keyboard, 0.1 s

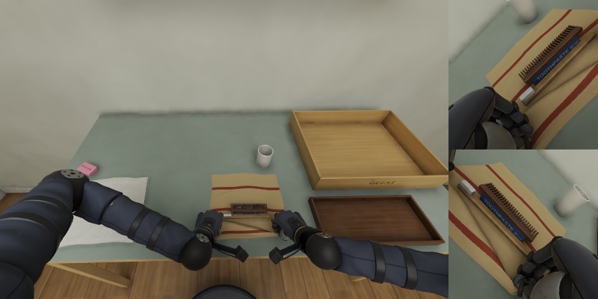R 181 662 216, -1 100 2, -23 -2 97, 0, tips 16 52 117, 22 54 123, 4 56 123, -13 56 122, -28 58 109. L -27 661 216, 1 100 3, -18 3 -98, 0, tips 15 -48 120, 21 -57 125, 4 -56 124, -13 -56 122, -28 -58 110. Base. Head 0 49. Camera 674, 0 75 66, 100 0 0

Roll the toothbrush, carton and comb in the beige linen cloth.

R> w1 middle 0 -1 -1 L> w1 thumb 0 -1 0 middle 0 2 0 ring 0 1 0 little 0 2 0
